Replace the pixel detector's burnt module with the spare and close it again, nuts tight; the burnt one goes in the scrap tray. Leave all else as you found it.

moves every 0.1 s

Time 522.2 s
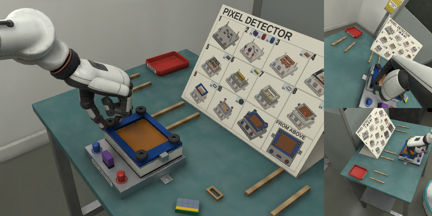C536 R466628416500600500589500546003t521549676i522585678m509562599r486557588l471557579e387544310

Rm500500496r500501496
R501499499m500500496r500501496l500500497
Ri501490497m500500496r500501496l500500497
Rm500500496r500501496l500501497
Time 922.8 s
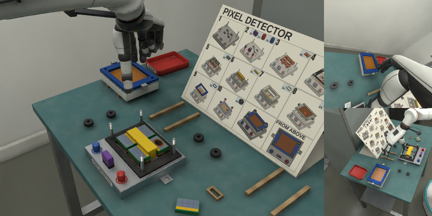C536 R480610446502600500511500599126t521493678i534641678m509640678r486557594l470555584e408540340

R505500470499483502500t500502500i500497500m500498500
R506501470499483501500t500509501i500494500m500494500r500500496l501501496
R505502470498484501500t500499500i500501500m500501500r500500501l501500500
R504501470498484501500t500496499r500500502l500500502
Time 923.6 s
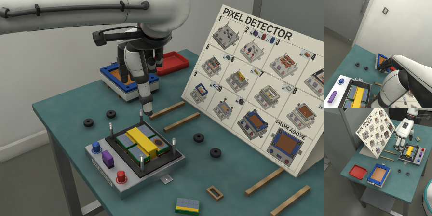C536 R484610421501600501462500592121t521496678i534639678m509638678r486557594l470556584e412541339

R502500479498488501500t500505501i500498501m500497501r500500499l501500499
R502500480498489501500t500498499i500500499m500501500r500500501l500500501
R502499481498490501500t500501500i500499500m500499500r500500499l500499500
R502499483498491501500t500508501i500496501m500495500r500501496l500500497
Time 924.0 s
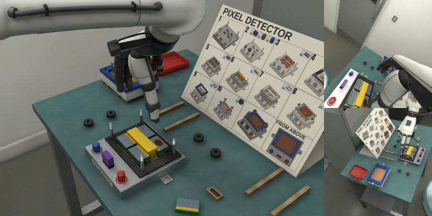C536 R485609412501600501447500585120t521496677i534638678m509637678r486557593l470555584e415541339

R502500486498493501500t500499499i500501500m500501500r499500500l501500500
R501501490498494501500t500496499r500500502l500500501
R501500494l500500502
hold
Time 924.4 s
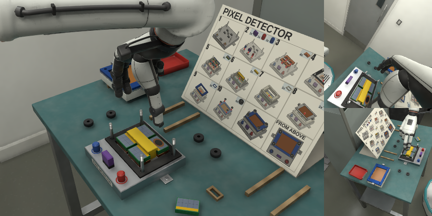C536 R486610409501600500441500581123t521494677i534639678m509638678r486557594l469555585e417542340

hold
R499500499
hold
Rt500499500i498501500m499492499
Rt500496500i494505500m498461489
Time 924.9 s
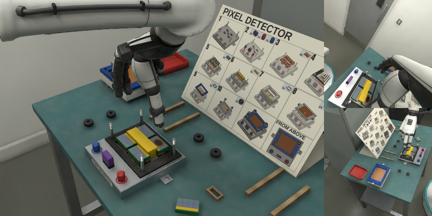C536 R486610409501600499441501581121t521493677i532640678m508631677r486557594l469555585e417542340

Rt500493499i491506499m498433459
Rt500492499i491506498m501441437
Ri497504499m500472450
Ri497503499m501493474
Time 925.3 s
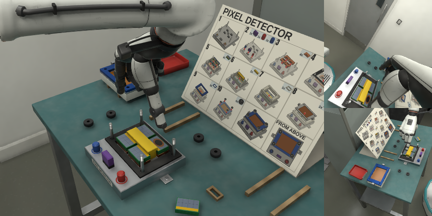C536 R486610409500600499441501581100t521485675i523648677m508564616r486557594l469555585e417542340

Rm501498490
hold
Rt500504501i499497501
R499503500t500507502m500500499r500500499
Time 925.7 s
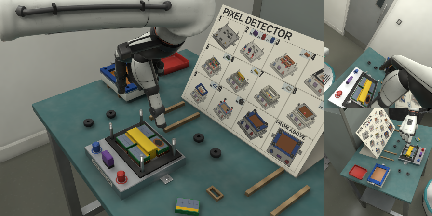C536 R486610409501600499441501581096t521487676i522646677m509562606r486557594l469555585e417542340

R498506500t501513503i500491502m500500496r500500497l501500497
R499509500t500504500i500497501m500500499r500499500l501500500
R500511500t500502499i500495500m500500501r500500501
R500513499t500500499i500496500
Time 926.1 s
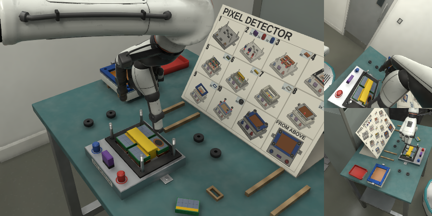C536 R485614409500600499441501581085t521494677i522640679m509562604r486557593l470555584e417542340

R500515499t500504500
R500516499t500505500i500497500
R500516499t500504501l500500499
R499515500t500510501i500490501m500500496r500500497l500501497
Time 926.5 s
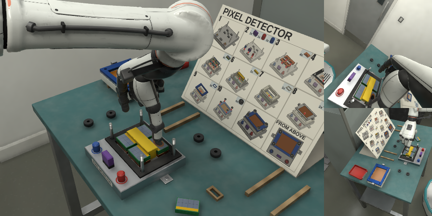C536 R486622409500600499441501581077t522500677i522634679m509562605r486557594l470556584e418542341

R499515500t500499500i500501500m500500501r500499500l500500501
R499514500501499500500t500506500i500495501m500500499r500500499l500500499
R500512501t500496499i500503499m500500502r500500502l500500501
R500510500
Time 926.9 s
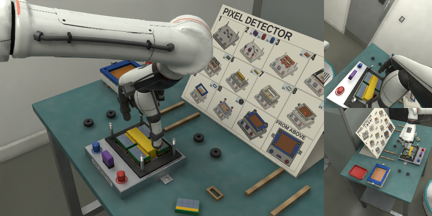C536 R486628409500600500441500580073t522502677i522631679m509562605r486557593l469556584e419542341

R499507500
R499503500
Rt500499500
hold
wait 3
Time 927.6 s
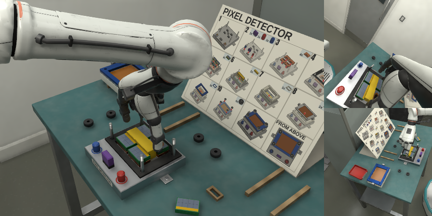C536 R485630410500600500441500580077t521499677i522633678m509562605r486557594l469556584e420542342

hold
R499500500
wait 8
R500500499
R500502499
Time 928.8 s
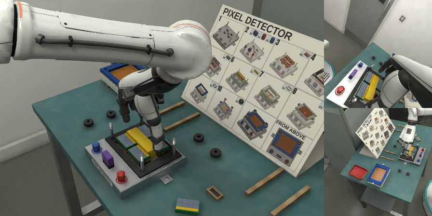C536 R485630410500600500441500580077t521499677i522633678m509562605r486557594l469556584e420542342

R500504499
R500504499
R500504499
R500504499
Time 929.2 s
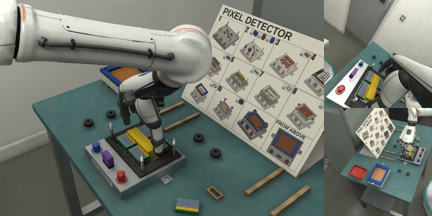C536 R486632410500600500441500580077t521499677i522633678m509562605r486557594l469556584e420543342

R499504499
R499503499
R499503499
R500504499
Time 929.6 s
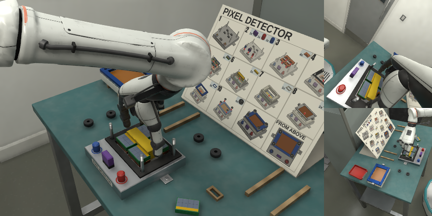C536 R485634409500600500441500580077t521499677i522633678m509562605r486557594l469556584e420543342

R500504499
R499503499
R499503499
R499503499
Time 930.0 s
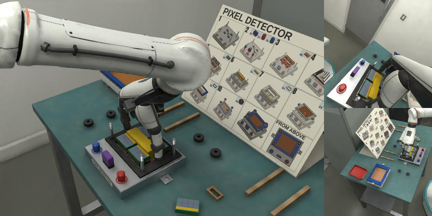C536 R485636409500600500441500580077t521499677i522633678m509562605r486557594l469556584e421543342

R500503499
hold
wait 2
Rt500505500i500495500
hold
